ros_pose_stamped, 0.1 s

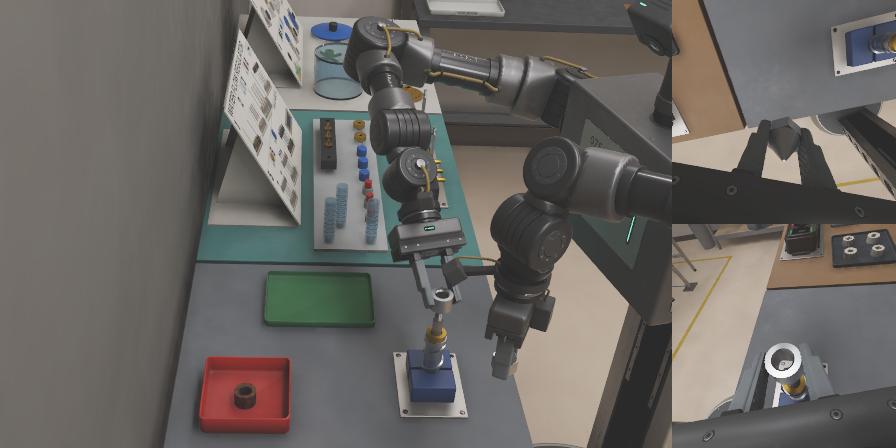R 450 78 1048, -1 81 -58, 100 2 0, 34. L 451 287 1105, 0 0 -100, -65 -76 0, 30. Camera 949 1050 1900, -26 -79 -56, -96 28 5
right_pose: {position: {x: 0.4499, y: 0.0780, z: 1.0484}, orientation: {x: -0.623, y: -0.635, z: -0.321, w: 0.324}}
right_gripper: {position: 0.0340}
left_pose: {position: {x: 0.4511, y: 0.2872, z: 1.1054}, orientation: {x: -0.938, y: 0.347, z: 0.003, w: 0.001}}
left_gripper: {position: 0.0295}

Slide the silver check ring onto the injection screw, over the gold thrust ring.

right_pose: {position: {x: 0.4502, y: 0.0780, z: 1.0417}, orientation: {x: -0.623, y: -0.635, z: -0.321, w: 0.325}}
right_gripper: {position: 0.0240}
left_pose: {position: {x: 0.4510, y: 0.2867, z: 1.1059}, orientation: {x: -0.938, y: 0.347, z: 0.003, w: 0.001}}
left_gripper: {position: 0.0000}
